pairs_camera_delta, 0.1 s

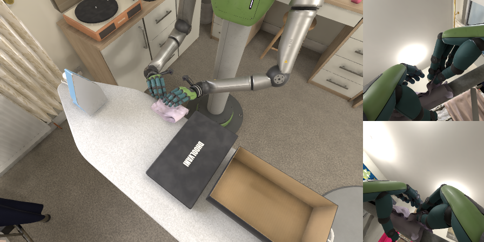R -79 -111 833, 29 91 -29, 10 -33 -94, 0, tips 15 39 125, 22 51 126, 4 48 126, -13 47 121, -28 49 110. L -55 -69 829, -70 71 -8, 18 29 94, 82, tips 15 0 124, 21 -96 126, 4 -96 125, -12 -95 121, -27 -93 108. Camera 1588, -2 -46 -89

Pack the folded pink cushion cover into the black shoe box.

R: thumb thumb_x=+1 thumb_y=+17 thumb_z=-6 index index_x=-2 index_y=-11 index_z=-4 middle middle_x=+1 middle_y=-5 middle_z=-3 ring ring_x=+0 ring_y=+0 ring_z=+0 little little_x=+0 little_y=+1 little_z=+0 | L: position x=+4 y=-5 z=-1 rotation rx=+0.2 ry=-0.1 rz=+0.0 grip=-6 thumb thumb_x=+0 thumb_y=-4 thumb_z=+0 index index_x=+0 index_y=+3 index_z=+0 middle middle_x=+0 middle_y=+4 middle_z=+0 ring ring_x=+0 ring_y=+5 ring_z=+0 little little_x=+0 little_y=+2 little_z=+1
